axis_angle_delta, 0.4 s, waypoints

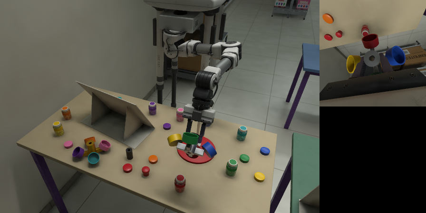R 816 310 286, 44 0 -90, -2 100 0, 39. Base. Camera 1470 478 926, -73 -35 -59, -42 91 -2

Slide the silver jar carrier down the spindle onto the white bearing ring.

position: -3.9 -0.3 4.4; rotation: -0.60 0.02 0.80 35.9; gripper: 2.8
base: 0.0 0.0 0.0
